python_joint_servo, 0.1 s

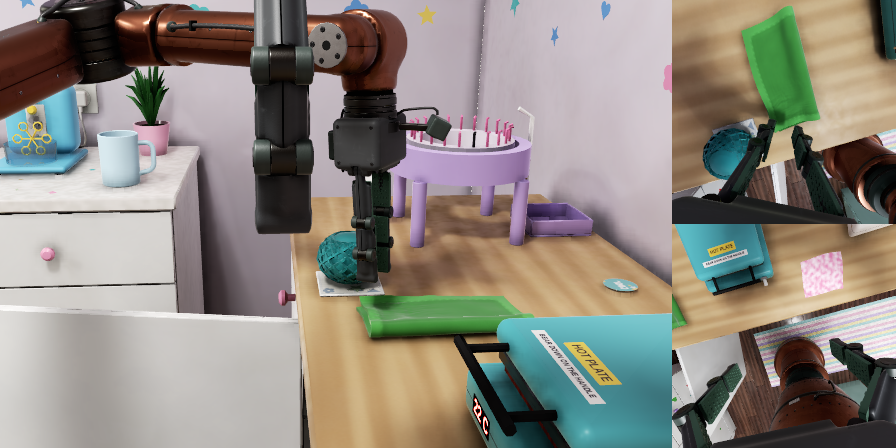R joints 133 45 -81 85 -57 98 -109, 510 26 1041, 0 0 -100, 0 -100 0, 138. L joints 88 92 -68 104 104 -85 2, 633 456 835, 4 -6 -100, -52 -85 3, 31. Torso joints 184. Camera 504 -363 1145, 9 95 -30, 100 -9 1
right.servo_j([2.327, 0.789, -1.416, 1.492, -1.001, 1.708, -1.902])
right.gripper.move(0.138)
left.servo_j([1.535, 1.612, -1.179, 1.820, 1.808, -1.491, 0.028])
left.gripper.move(0.031)
torso.move(0.184)

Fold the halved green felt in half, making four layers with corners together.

left.servo_j([1.523, 1.630, -1.165, 1.879, 1.769, -1.475, -0.140])
